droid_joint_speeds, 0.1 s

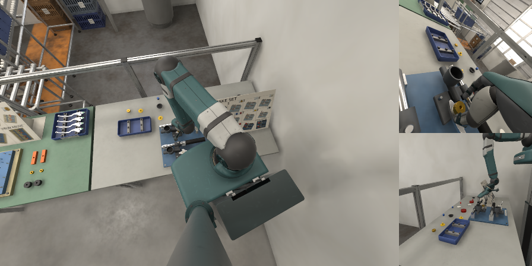R joints -13 79 117 -53 0, 435 100 94, 0 0 -100, 98 22 0, 23, tips 11 18 125, 15 70 125, 6 43 74. Torso joints 993. Base. Head -25 68. Camera -9 147 1069, 34 -16 -93, -42 -91 0

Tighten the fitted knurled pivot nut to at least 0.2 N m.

[-0.09, 0.00, 0.04, -0.03, -0.01, 0.82, 0.011, 0.010, -0.004, 0.000, 0.000, 0.000, 0.000, 0.000, 0.000, 0.000, 0.000, 0.000, 0.00, 0.00, 0.00]
